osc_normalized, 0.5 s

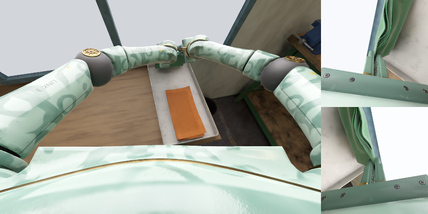R 691 -127 924, 70 16 -70, 69 14 71, 5. L 665 -2 921, 70 13 -70, -69 -13 -71, 5. Base. Head 0 64. Camera 111 0 1406, 44 0 -90, 0 -100 0

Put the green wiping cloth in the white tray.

[-0.040, -0.003, -0.066, 0.000, -0.013, 0.000, 0.93, -0.033, -0.001, -0.069, 0.000, -0.014, 0.001, 0.93, 0.000, 0.000, 0.000, 0.000, 0.000]
